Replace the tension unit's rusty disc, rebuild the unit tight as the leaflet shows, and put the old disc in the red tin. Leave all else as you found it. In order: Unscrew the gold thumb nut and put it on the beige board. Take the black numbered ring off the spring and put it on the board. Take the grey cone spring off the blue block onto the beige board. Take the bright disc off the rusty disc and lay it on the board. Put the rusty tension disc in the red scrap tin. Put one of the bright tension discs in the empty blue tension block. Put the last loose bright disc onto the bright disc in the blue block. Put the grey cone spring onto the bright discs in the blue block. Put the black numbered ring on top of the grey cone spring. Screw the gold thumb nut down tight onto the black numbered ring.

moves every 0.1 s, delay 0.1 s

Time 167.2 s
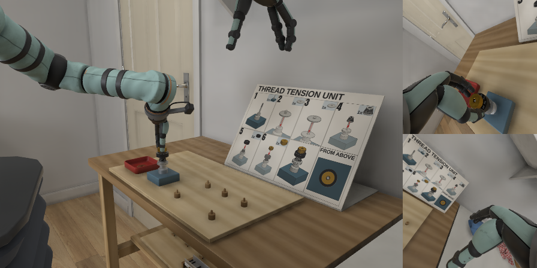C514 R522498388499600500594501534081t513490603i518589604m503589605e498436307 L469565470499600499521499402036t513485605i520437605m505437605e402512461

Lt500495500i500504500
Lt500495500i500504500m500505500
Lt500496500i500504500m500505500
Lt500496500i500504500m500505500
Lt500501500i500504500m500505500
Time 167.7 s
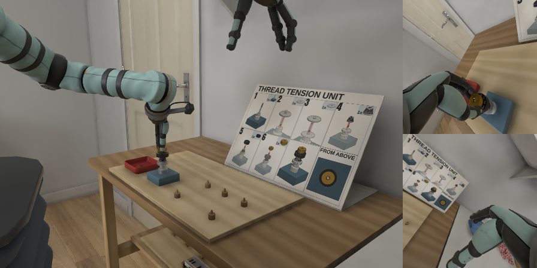C514 R522498388499600500594501534081t513490603i518589604m503589605e498436307 L469565470499600499520499402023t513479605i520442605m505444605e402512461

Lt500501500i500504500m500505500
Lt500495499i500501500m500501499
Lt501489497i500502499m500502498
Lt501484495i499504498m500504497
Lt501485496m500505498
L500498499500503500500i499506499m500506498
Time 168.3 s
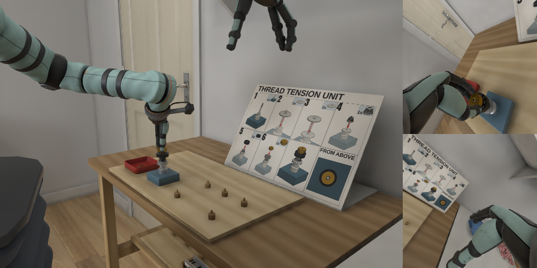C514 R522498388499600500594501534081t513490603i518589604m503589605e498436307 L469565470499600499520499402019t513476604i520444605m505446605e402512461

L499498500500517500500t501487497
L499498500500533500500
L499498499500541500500
L499498499500543500500
L500498499500543500500
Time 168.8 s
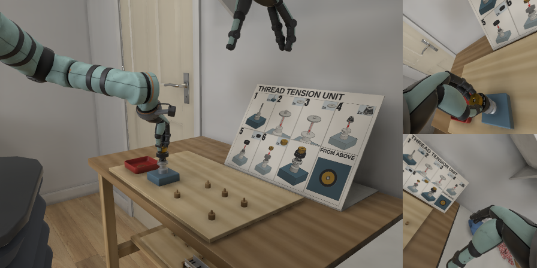C514 R522498388499600500594501534081t513490603i518589604m503589605e498436307 L469565471498600500471499404019t514476604i520444605m505446605e393507464

L500498499500542500500
L500498499500539500500
L500498498499535500500
L500498498499531499500
L500498498500527499500
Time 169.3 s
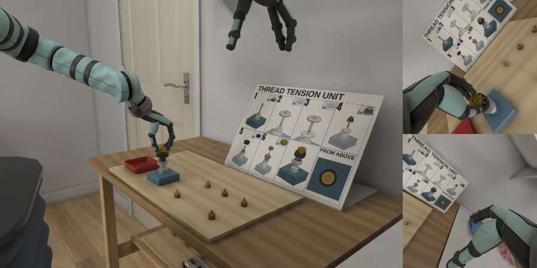C514 R522498388499600500594501534081t513490603i518589604m503589605e498436307 L470565471497600501414498449019t513476605i520444605m505446605e382494468

L500498498500524500500
L500497498500523500500
L499498498500523500500
L500498498500523500500
L499498499500523500500
